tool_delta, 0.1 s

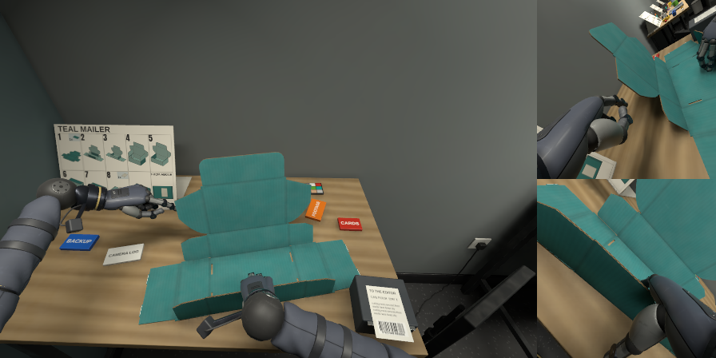R -37 643 267, 7 100 -2, -25 3 97, 96, tips 15 -13 123, 21 106 124, 4 107 125, -13 107 122, -28 104 102. L -324 528 465, 28 95 15, -83 32 -46, 0, tips 33 -78 95, 29 -110 122, 5 -40 64, -10 -38 59, -22 -37 54. Base. Camera 1522, 0 64 77, 100 0 0

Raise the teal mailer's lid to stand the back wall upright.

R499500512506500499500t500500500i500500500m502504501r500499500l500500500 L494499523503504511500t500500500i500499500m500500500r500500500l500500500 B500500500
